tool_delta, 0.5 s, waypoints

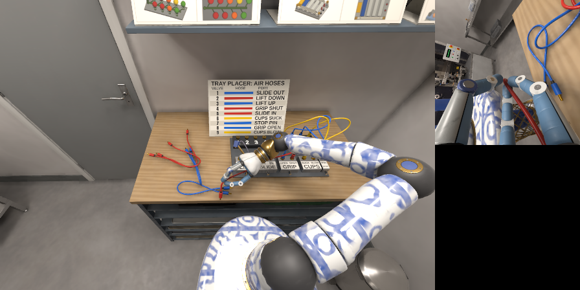R 34 603 328, -80 46 -39, 41 89 20, 7, tips 0 -17 146, 8 5 147, -7 4 147. Base. Head 0 50. Camera 735, 0 77 64, 100 0 0

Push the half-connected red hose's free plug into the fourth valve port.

R506495512500501500499t500500500i500499500m500500500 B500500500
